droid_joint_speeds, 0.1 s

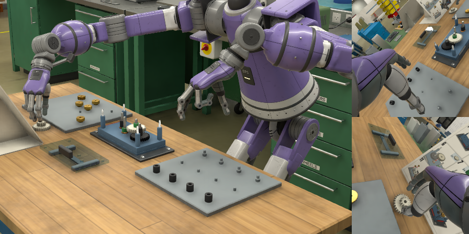R joints 102 44 -73 62 95 -55 -31, 665 -261 47, 2 1 -100, 76 65 2, 42, tips 15 18 124, 24 75 125, 6 75 125, -10 40 66. L joints 100 79 -59 122 83 -67 18, 471 271 163, 0 0 -100, -91 42 0, 96, tips 15 13 123, 24 -105 124, 6 -106 125, -10 -41 67. Torso joints 404. Base. Camera 1408 1311 662, -59 -73 -34, -78 63 1

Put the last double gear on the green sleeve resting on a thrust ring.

[-0.11, -0.07, 0.05, -0.15, 0.07, 0.03, -0.19, 0.58, -0.001, 0.015, 0.000, 0.000, -0.015, 0.000, 0.000, -0.010, 0.000, 0.000, 0.000, 0.000, 0.00, 0.00, 0.00, -0.01, 0.00, 0.00, 0.00, 0.00, 0.000, 0.000, 0.000, 0.000, 0.000, 0.000, 0.000, 0.000, 0.000, 0.000, 0.000, 0.000, 0.000, 0.000, 0.000, 0.00]
